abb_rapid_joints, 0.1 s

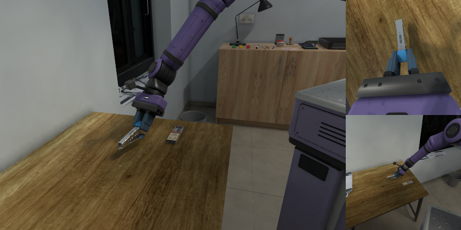R joints -41 71 19 75 49 30 65, 611 616 70, -32 59 -74, 88 48 0, 19. Camera -11 833 402, 80 -43 -41, -48 -88 -2
MoveAbsJ [-41.2,71.2,19.2,75.4,48.5,29.8,64.9], vmax, fine, tool0;
g_MoveTo 19.0;

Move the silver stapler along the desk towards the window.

MoveAbsJ [-41.3,72.3,17.6,71.5,51.5,26.7,70.2], vmax, fine, tool0;
g_MoveTo 12.8;
